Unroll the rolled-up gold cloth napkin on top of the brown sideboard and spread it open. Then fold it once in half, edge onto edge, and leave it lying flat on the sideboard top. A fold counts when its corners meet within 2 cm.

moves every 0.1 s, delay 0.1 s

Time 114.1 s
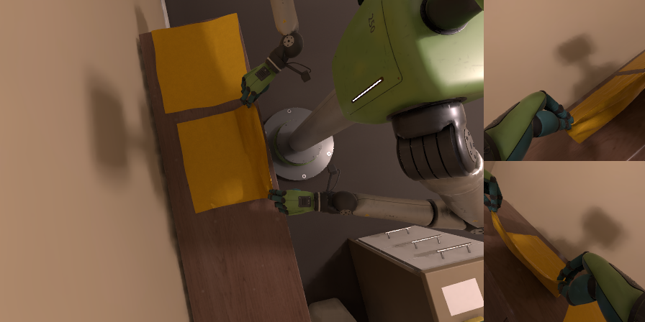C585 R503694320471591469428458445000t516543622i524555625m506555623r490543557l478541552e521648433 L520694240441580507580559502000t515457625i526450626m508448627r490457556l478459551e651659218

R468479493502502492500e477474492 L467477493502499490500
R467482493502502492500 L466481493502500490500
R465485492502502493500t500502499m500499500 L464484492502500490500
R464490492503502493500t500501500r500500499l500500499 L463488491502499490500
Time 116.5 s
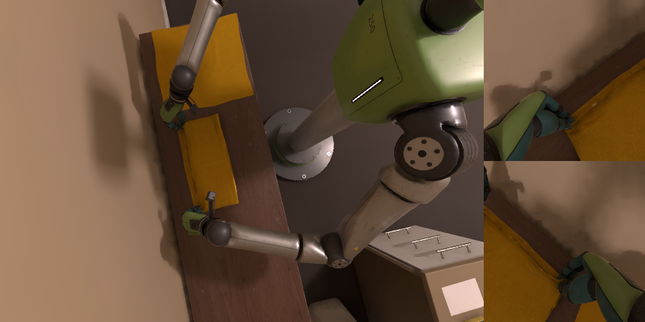C585 R441715306515598484412505453000t516543623i524555625m506553624r490543556l478541551e494637397 L456714227503598518600495506000t515456625i526450626m508448628r490457556l478459551e562667202

hold
Rl501500501
hold
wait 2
R499501500501501502500 L499502500499500501500
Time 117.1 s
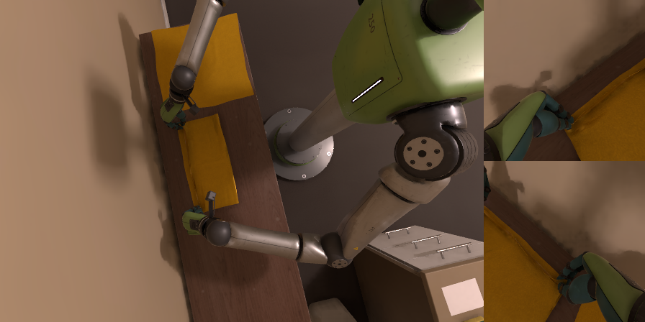C585 R441715306514598484412505453000t516543623i524554625m507553624r490543557l478541552e494637397 L456714227503598518600495506000t515456625i526450626m508448628r490457556l478459551e562667202

R498503500502502504500 L498504500497499502500
R498505500503503506500 L498506500495499503500
R497506500504504507500 L498506500494499504500
R497505499504503507500 L498505500495500504500
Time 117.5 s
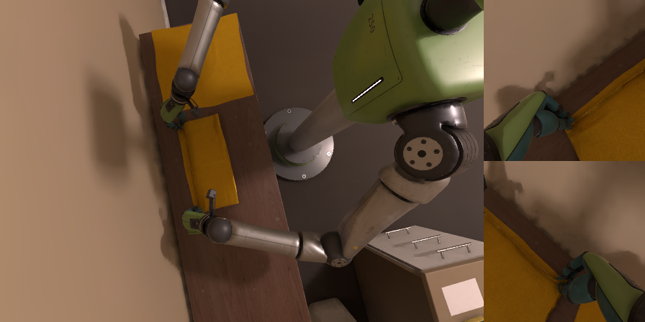C585 R439717307507599487410501456000t516543623i524555625m507553624r490543557l478541552e494639396 L455716226500599513600499508000t515456625i526450626m508448628r490457556l478459551e563669203

R497504499503502505500 L498504500497500503500
R499502500501501503500e499500498
hold
hold
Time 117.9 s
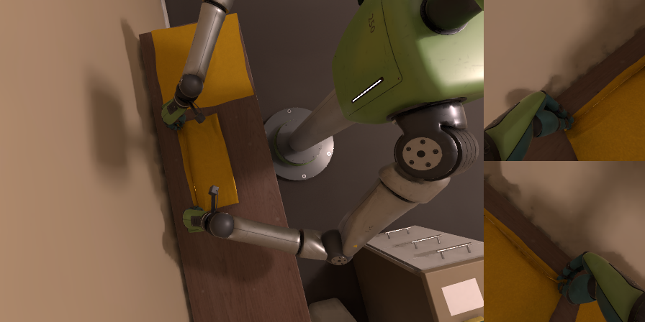C585 R438718307500600490409496459000t516543623i524555625m507553624r490543557l478541552e494640395 L454718227496600509600503508000t515456625i526450626m508448628r490457556l478459551e564669203

hold
R499500500500501500500t500502499i499498499m499500500r500499500 L500500499499500500500t501481493i496510496m498511494
Rt500496501i500502500m500504501r500498503l501499503 Lt500495498i498501499m498502496r500501502l500500502
Rt499490501i500507500m500508501r500498507l500499503 L500501500499500500500t500509499i499491500m499492498r500502506l501502507
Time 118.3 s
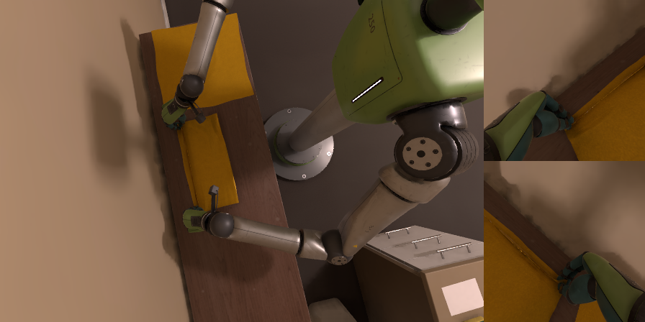C585 R438718307500600490409496459000t516542623i523555625m506554624r490542558l479541552e494640394 L454718226496600508600503508000t515456625i526449626m508447627r490457557l478459552e564669203

Rt499488501i500508500m500509501r500499504l501498506 Lt500513499i499490499m499489498l500501505
Rt500491501l500499505 L500500500t500516499i499487499m500490499l500501503
Rr500500502l500499504 Lt500509500i499492500r500500502l500500502
R498500500 L497500499t500503500i499497500m500499500r500500502
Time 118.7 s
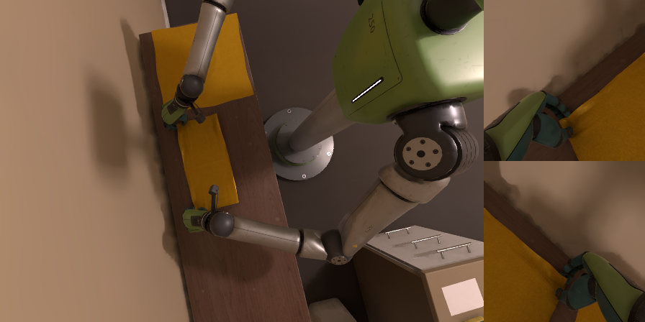C585 R438718307500600490409496460017t515531624i523563625m506563625r490541562l479539558e494640394 L454718226496600508600503508019t515470624i524436625m507436625r490459562l478460557e564670203

R494500499 L494500498r500500502
R492500499r500500502 L492500498i500501500r500500502l500500501
R491500499 L492499498r500500502
R491500499 L492500498
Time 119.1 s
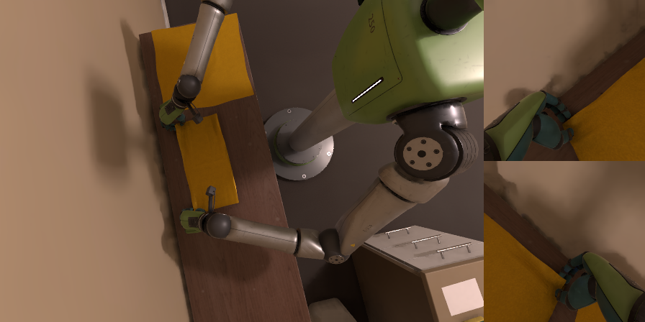C585 R435719307501600490409497460017t515530624i523563625m506563625r490541565l478539559e494640393 L451718225496600508600503508019t515470624i524437625m507437625r490459565l478460559e561669204

R492499498r500499501 L492500498r500501501l501501501
R495496499 L494496498
R498491500t500498500i500502500m500502500 L498490499t500501500i500498500m500498500
R500480502 L502480498
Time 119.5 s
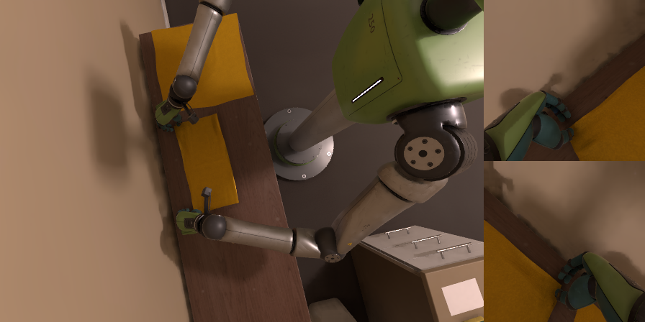C585 R433717306500600490409496460018t515530624i523563625m506564625r490540566l478539559e493639392 L449716225496600508600503508019t515470624i524436625m507436625r490460566l479461560e559669205

R504472503t500497500i500503500m500503500 L506472498t500503500i500497500m500497500
R509470505501500500500e498481514 L511470498500501500500
R512471508502499500500t500498500i500503500m500502500e499480516 L516472499499502499500t500503500i500498500m500498500
R517474509503498500500t500498500m500502500e500482517 L521475499497504498500m500498500
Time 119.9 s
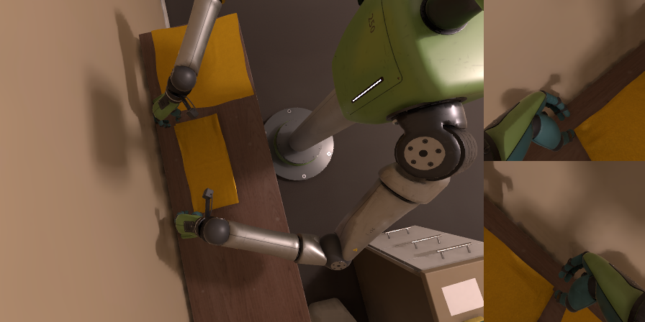C585 R436704308500600492409496459024t515527624i523566625m506566625r490540566l478539559e493631398 L454703224496600507600503506025t515473624i524433625m507433625r490460566l479461560e562664200

R520478511504498499500t500498500i500502500m500502500 L524478499496505498500t500502500i500498500m500498500
R522479512504498499500 L526480499496505498500
R522481511504497500500t500498500i500501500m500502500 L526482500497505498500i500498500m500499500
R518486509504498500500m500501500 L520485500498505498500t500501500
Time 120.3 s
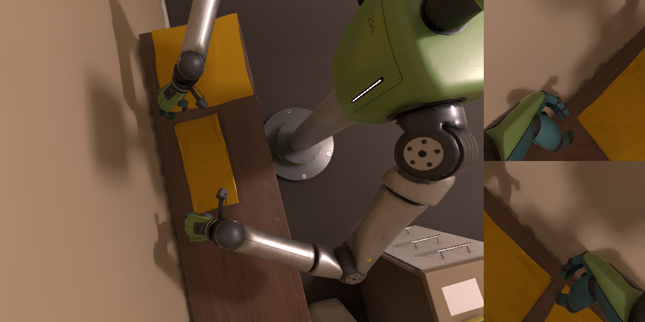C585 R445695314500600497410499456028t515525624i523568625m506569625r490540566l478539559e494625405 L465694223499600501600501499028t515475624i524431625m507431625r490460566l479461560e569659193

R513489507503499500500 L515489499498504498500
R507494504 L508495499
L502499500
hold
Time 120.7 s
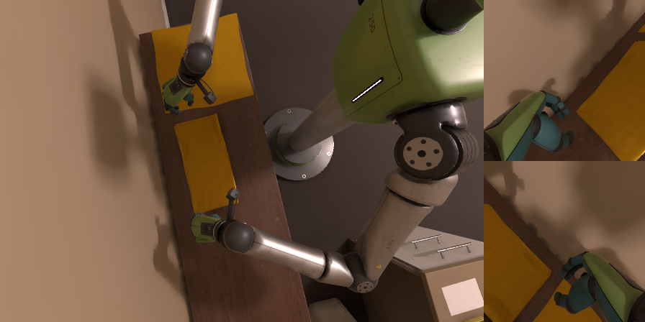C585 R449691316500600500411500455030t515524624i523569625m506569625r490540566l478539559e495623408 L469692223500600499600500495030t515475624i524431625m507431625r490460566l479461560e572657190

hold
R505496506t500497500i500503500m500503500 L507496498t500503500i500497500m500497500
R510491513500499500500 L514491495
R514486520t500492500i500508500m500508500e509489522 L521486492t500508500i500492500m500492500
